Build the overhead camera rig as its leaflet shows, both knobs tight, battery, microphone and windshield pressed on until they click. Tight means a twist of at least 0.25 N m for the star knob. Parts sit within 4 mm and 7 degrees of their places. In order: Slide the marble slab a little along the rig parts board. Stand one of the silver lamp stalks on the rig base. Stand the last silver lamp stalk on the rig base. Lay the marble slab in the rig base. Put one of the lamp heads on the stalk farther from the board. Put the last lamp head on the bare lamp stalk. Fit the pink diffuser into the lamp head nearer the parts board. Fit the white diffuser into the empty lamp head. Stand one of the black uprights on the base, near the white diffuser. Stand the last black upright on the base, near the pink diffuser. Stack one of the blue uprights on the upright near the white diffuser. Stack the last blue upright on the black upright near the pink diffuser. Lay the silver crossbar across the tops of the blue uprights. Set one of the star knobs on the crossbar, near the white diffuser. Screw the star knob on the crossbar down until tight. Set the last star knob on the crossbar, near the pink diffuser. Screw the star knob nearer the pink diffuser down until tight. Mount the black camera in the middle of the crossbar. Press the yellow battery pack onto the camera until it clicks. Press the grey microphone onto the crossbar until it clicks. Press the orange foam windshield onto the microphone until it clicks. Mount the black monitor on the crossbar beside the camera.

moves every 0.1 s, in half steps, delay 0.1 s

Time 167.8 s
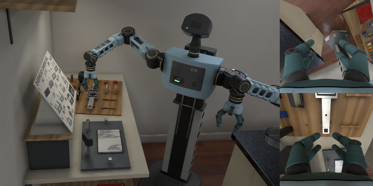C528 R436708647501600499600499503028t519478631i519522631m481523631r481477631e494626689 L617674508500600500412500548060t519538631i519462631m481463631r481538631e686644531

R435524589502502501500
R430526581
R425528575
R424532570
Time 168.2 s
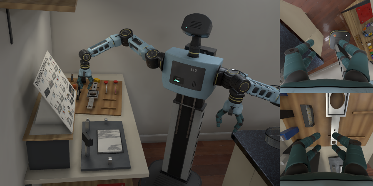C528 R426712660502600499600498501028t519478631i519522631m481523631r481477631e491629688 L617674509500600500412500548060t519538631i519462631m481463631r481538631e686644531

R429532561
R438532551
R455536535
R471540522
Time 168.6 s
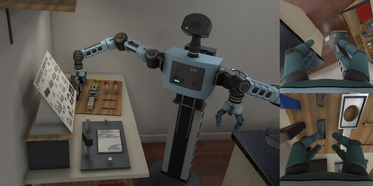C528 R412718672502600499600498501028t519478631i519522631m481523631r481477631e483635682 L616674509500600500412500548060t519538631i519462631m481463631r481538631e686644531

R488542511
R495536504
R501524503
R502510501
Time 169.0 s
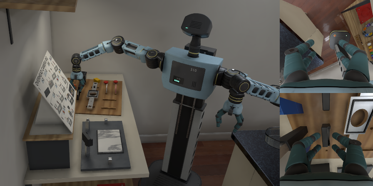C528 R409725674501600499600499501028t519478631i519522631m481523631r481477631e479639678 L616674508500600500412500548060t519538631i519462631m481463631r481538631e686644531

hold
hold
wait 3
R504498498
hold
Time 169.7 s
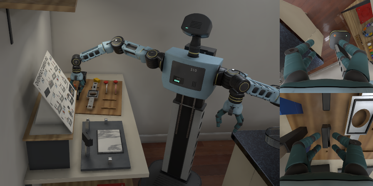C528 R409726674501600500600499501028t519478631i519522631m481523631r481477631e479640677 L616674508500600500412500548060t519538631i519462631m481463631r481538631e685644531

hold
hold
R497506501
R493512500
R493520500502498501500
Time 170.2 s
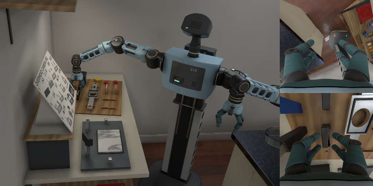C528 R409726673501600500600499501028t519478631i519522631m481523631r481477631e479640677 L616674508500600500412500548060t519538631i519462631m481463631r481538631e685644531

R497524501
R502524501
R503522499
R502512501
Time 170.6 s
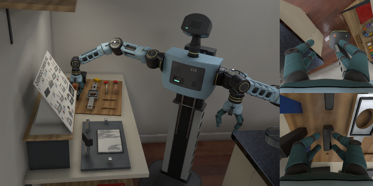C528 R408731673501600501600499502028t519478631i519522631m481523631r481477631e477642675 L616674508500600500412500548060t519538631i519462631m481463631r481538631e686644531

R502506501
hold
hold
hold
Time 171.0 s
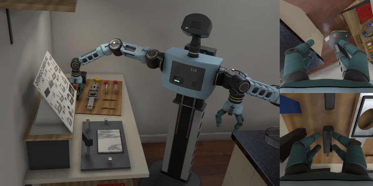C528 R408732673500600501600500502028t519478631i519522631m481523631r481477631e476643674 L616674508500600500412500548060t519538631i519462631m481463631r481538631e686644531

Rt500507500i500493500m500493500r500506500
Rt500504499i500496499m500495499r500504499
Rt500511496i500483494m500483494r500516495
Rt500505500i500494500m500494500r500504500
Rt500501501i500497501r500502501
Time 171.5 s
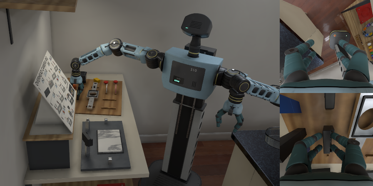C528 R408732673500600501600500502017t519483630i519517630m481517630r481483630e476643674 L616674509500600500412500548060t519538631i519462631m481463631r481538631e686644531

Rt500506498i500490497m500490497r500510497
Rt500516492i500475487m500475487r500525488
Rt500524486i500465476m500466477r500535478
Rt500522488i500466478m500467478r500533479
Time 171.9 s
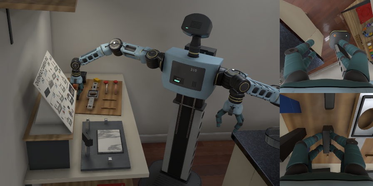C528 R408732673500600501600500502013t519485630i519514631m481514631r481485630e476643674 L616674508500600500412500548060t519538631i519462631m481463631r481538631e686644531

hold
Rm500468479
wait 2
R502486501
R503472499
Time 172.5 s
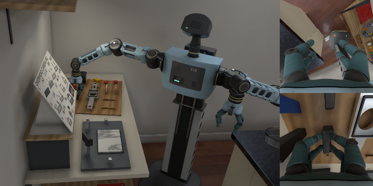C528 R408733673500600501600500502011t519486629i519513630m481513630r481486630e476643674 L616674508500600500412500548060t519538631i519462631m481463631r481538631e686644531

R504458501
R507452500e518486524
R517454492
R528454483
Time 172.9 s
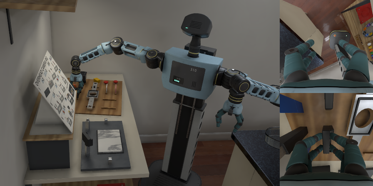C528 R408727673500600501600500502011t519486629i519513630m481513630r481486630e478640676 L616674509500600500412500548060t519538631i519462631m481463631r481538631e686644531

R547454471
R562452459
R573450450
R580450443
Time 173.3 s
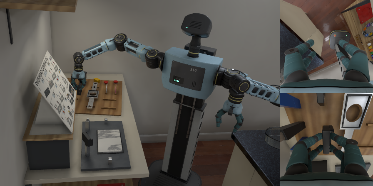C528 R414720669500600501600500502011t519486629i519513630m481513630r481486630e484635683 L616674509500600500412500548060t519538631i519462631m481463631r481538631e685644530

R579452434498502499500
R575456425e538472522
R566464417497508498500
R558470407497512498500
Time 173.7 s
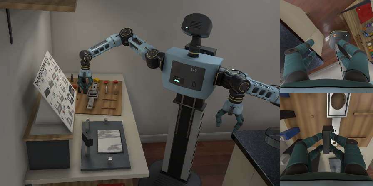C528 R427712659499600501600501502011t519486629i519513630m481513630r481486630e492627688 L617674509500600500412500548060t519538631i519462631m481463631r481538631e685644530

R550478401498516499500
R543484394499516497500
R539488392499516497500
R538488391499516497500
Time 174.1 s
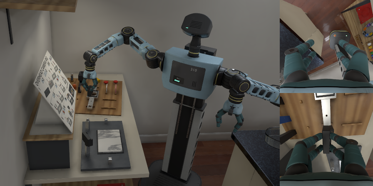C528 R436708643499600501600501494011t519486629i519513630m481513630r481486630e492626688 L617674509500600500412500548060t519538631i519462631m481463631r481538631e685644531

R535488391498516499500
R535488391498516499500
R537488393497518501500e455534466
R537488393498518499500
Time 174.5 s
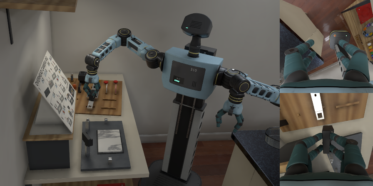C528 R442706624500600501599500484011t519486629i519513630m481513630r481486630e486628683 L616674508500600500412500548060t519538631i519462631m481463631r481538631e686644531

R533488395497516501500
R528490399498516499500
R520494408498512499500
R512498419500510500500
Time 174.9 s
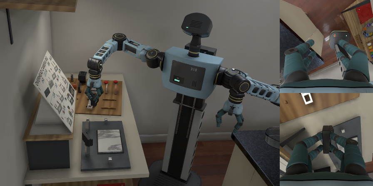C528 R448704606500600500597500474011t519486629i519513630m481513630r481486630e478635675 L617674508500600500412500548060t519538631i519462631m481463631r481538631e686643531

R505500427
R497502431
R492504432
R486508434t500520490i500467478
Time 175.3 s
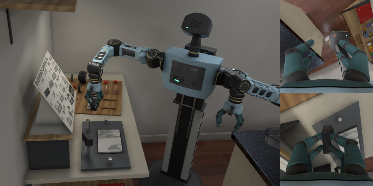C528 R449704593500600501595500470011t519486629i519513630m481513630r481486630e472642665 L617674508500600500412500548060t519538631i519462631m481463631r481538631e686643531

R482510440
R482510447
R478510464
R476510477
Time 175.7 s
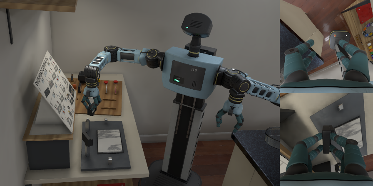C528 R446706582501600501595499470011t519486629i519513630m481513630r481486630e468649655 L616674508500600500412500548060t519538631i519462631m481463631r481538631e686643531

R474510488
R477508495
R484506499
hold
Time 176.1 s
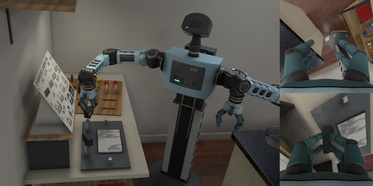C528 R442708578501600501595500470011t519486629i519513630m481513630r481486630e467652651 L617674508500600500412500548060t519538631i519462631m481463631r481538631e686643531

hold
hold
R501500503497500501500
R501502503
R501504503497498501500
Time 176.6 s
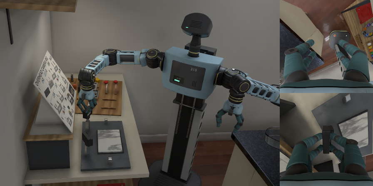C528 R441708578500600500595500470011t519486629i519513630m481513630r481486630e467652650 L617674508500600500412500548060t519538631i519462631m481463631r481538631e686643531

R501506503
R501506503
R501506503
R502506504
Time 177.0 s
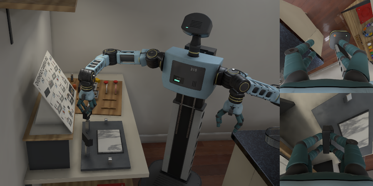C528 R441709578500600499596500471011t519486629i519513630m481513630r481486630e467652651 L617674508500600500412500548060t519538631i519462631m481463631r481538631e686643531

R502508504
R503508502
R502510501
R502510501498500499500
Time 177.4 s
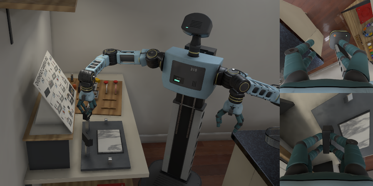C528 R441711579500600499596500471011t519486629i519513630m481513630r481486630e467652651 L617674508500600500412500548060t519538631i519462631m481463631r481538631e686643531

R502510501
R502506501
hold
R502500501
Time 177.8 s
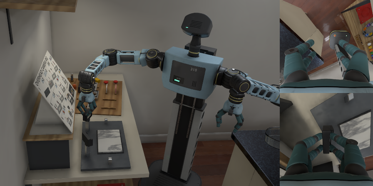C528 R441713578501600499596499471011t519486629i519513630m481513630r481486630e467652651 L617674508500600500412500548060t519538631i519462631m481463631r481538631e686643531

hold
hold
Rt500510496i500481491m500482492r500518492
Rt500500501i500500501m500500501r500499500
Rt500498500i500502500m500502500r500498500
Rt500496500i500504500m500504500r500496500
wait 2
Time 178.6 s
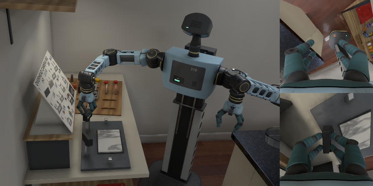C528 R441713578501600499596499471017t519483630i519516631m481516631r481483630e467652651 L617674508500600500412500548060t519538631i519462631m481463631r481538631e686643531

Ri500503500m500503500
Rt500499500i500503500m500503500r500498500
Rt500498501r500498501
Rt500498501i500502500m500502500r500498501
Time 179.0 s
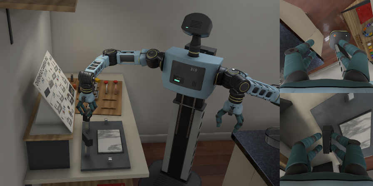C528 R441713578501600499596499471023t519480630i519520631m481520631r481480630e467652651 L617674508500600500412500548060t519538631i519462631m481463631r481538631e686643531

Rt500498501
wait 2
R502496501501500506500
R503490499503500509500
R504486501505500515500m500501500
R504480501505500515500
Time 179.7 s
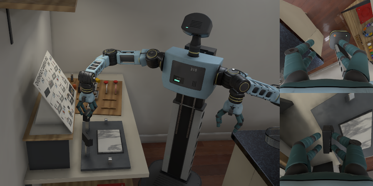C528 R441713578498600499596501471026t519479631i519521631m481521631r481479631e467652651 L617674508500600500412500548060t519538631i519462631m481463631r481538631e686643531

R504474501
R503470502
R506470509
R510472518
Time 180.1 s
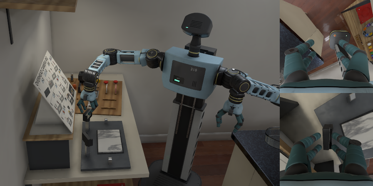C528 R441709578492600501595508471026t519479631i519521631m481522631r481479631e467651652 L617674508500600500412500548060t519538631i519462631m481463631r481538631e686643531

R518478535
R526484555
R535488575
R541490591
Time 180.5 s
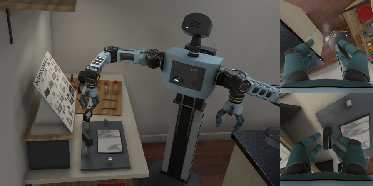C528 R443705583491600501595508471026t519479631i519521631m481522631r481479631e468648657 L616674508500600500412500548060t519538631i519462631m481463631r481538631e686643531

R540490603e546438587
R539494609r500501500
R529498612501496498500m500499500r500501500
R521504614501492496500t500501500m500500501
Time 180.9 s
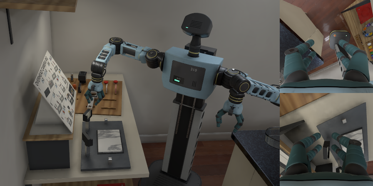C528 R449704599491600501595509471026t519479631i519521631m481522631r481479631e475638672 L617674509500600500412500548060t519538631i519462631m481463631r481538631e686643531

R512508617502488494500m500499500
R506510619502488494500r500501500
R503512619501488496500i500499500m500499500r500500501
R502514618501488496500i500500501r500501500
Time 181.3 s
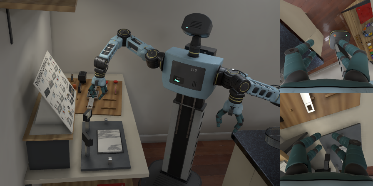C528 R451705619493600501597507477025t519480631i519521631m481521631r481480631e488627684 L617674508500600500412500548060t519538631i519462631m481463631r481538631e686643531

R502514618501488496500t500504499i500495499m500494499r500506498e572476540
R502514618502488497500t500501500i500499500m500499500r500502499
R502514618501488498500r500499500
R503514616501488498500i500499500m500499500r500499500
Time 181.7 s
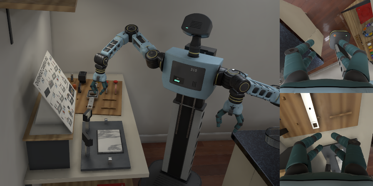C528 R451707638495600500599505484021t519482631i519519631m481518631r481483630e500622691 L617674508500600500412500548060t519538631i519462631m481463631r481538631e685644530

R501514615502488497500i500500501m500501500r500498500
R502514614502488497500m500499500r500500501e548500522
R504514615502488497500t500504499i500495499m500495499r500505499
R508516615501488496500t500501500i500499500m500499500r500500501
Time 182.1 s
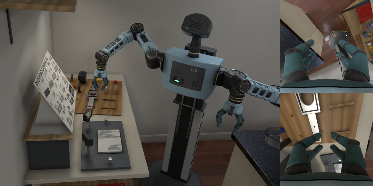C528 R451710658497600500600503491022t519481631i519519631m481519631r481481631e509620696 L617674508500600500412500548060t519538631i519462631m481463631r481538631e685644530

R516518615501486496500t500504499i500494498m500495499r500505499
R522518612501486496500t500499501i500502501m500502501r500498501
R532520609501488498500i500502500e518460488
R541522606i500503501e494426462
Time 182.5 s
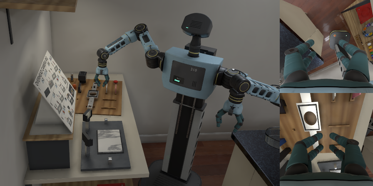C528 R452713675499600500600501498016t519483630i519515630m481516630r481484631e517621699 L617674509500600500412500548060t519538631i519462631m481463631r481538631e686643531

R553522599r500499500e474406445
R561522593e473422446
R571522585e476444456
R576522578e485464469
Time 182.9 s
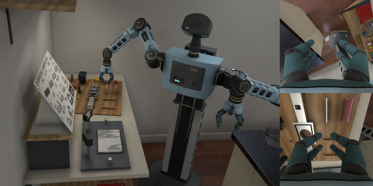C528 R460717694500600499600500502020t519482631i519518631m481518631r481482631e515609692 L617674509500600500412500548060t519538631i519462631m481463631r481538631e686644531

R572522566e492480483
R562522552
R545526537e493502500
R532528524
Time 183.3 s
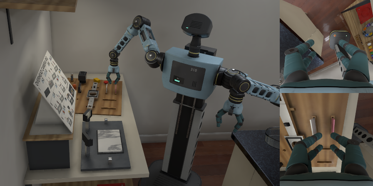C528 R472721706499600500600501502020t519482631i519518631m481518631r481482631e514604688 L617674509500600500412500548060t519538631i519462631m481463631r481538631e686644531

R520530513e475510498
R513530506
R508522503
hold
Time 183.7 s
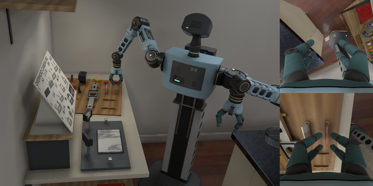C528 R476726709500600500600500502020t519482631i519518631m481518631r481482631e511606689 L617674509500600500412500548060t519538631i519462631m481463631r481538631e686643531

hold
hold
R500506500
R499514502501500498500t500501500i500499500m500499500
R501520503
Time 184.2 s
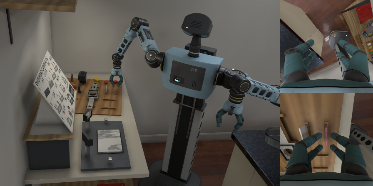C528 R476728709500600500600500502020t519482631i519518631m481518631r481482631e510607689 L617674509500600500412500548060t519538631i519462631m481463631r481538631e686643531

R501522503m500498500r500501500
R501522503t500501500i500498500r500502500
R501520503i500499500
R502514501
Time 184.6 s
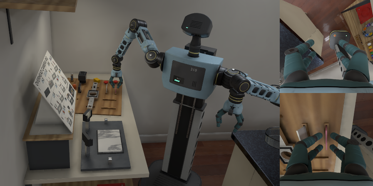C528 R476731710500600500600500502018t519483631i519517631m481517631r481482631e508610690 L617674509500600500412500548060t519538631i519462631m481463631r481538631e686643531

hold
hold
hold
Rt500506500i500495500m500495500r500505500
R500500500
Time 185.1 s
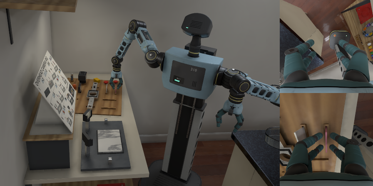C528 R476733710500600501600500502017t519484631i519516631m481516631r481484631e507611690 L617674509500600500412500548060t519538631i519462631m481463631r481538631e686643531

Rt500506500i500495500m500494500r500505500
Rt500506500i500495500m500494500r500505500
Rt500506500i500495500m500494500r500505500
Rt500505500i500495500m500494500r500505500
